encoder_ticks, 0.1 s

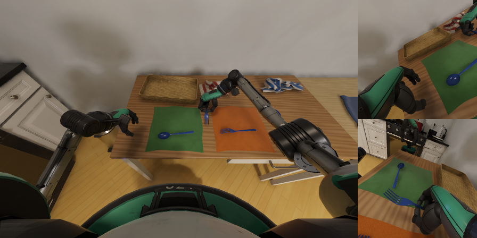R joints 48 23 -37 56 81 -88 -63, 503 -147 863, -30 5 -95, 15 99 0, 0, tips 18 39 106, 19 51 107, 7 44 68, -10 41 60, -21 41 54. L joints -14 32 -2 140 25 -79 29, 364 198 935, -1 -17 -98, -100 1 0, 47, tips 15 -16 124, 23 -78 125, 6 -78 125, -10 -40 66, -21 -39 59. Torso joints 330. Base. Head 0 52. Camera 95 0 1377, 58 0 -82, 0 -100 0
2598,2313,1622,2682,2972,1045,1334,0,18,39,106,19,51,107,7,44,68,-10,41,60,-21,41,54,1891,2411,2030,3639,2329,1155,2383,47,15,-16,124,23,-78,125,6,-78,125,-10,-40,66,-21,-39,59,330,0,0,2048,2047,2639

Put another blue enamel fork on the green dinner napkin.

2540,2341,1643,2786,2965,1098,1440,0,18,40,105,19,50,106,7,44,68,-10,42,59,-21,41,54,1891,2411,2030,3638,2329,1155,2383,47,15,-16,124,24,-78,126,6,-78,125,-10,-40,66,-22,-39,59,330,0,0,2048,2048,2638
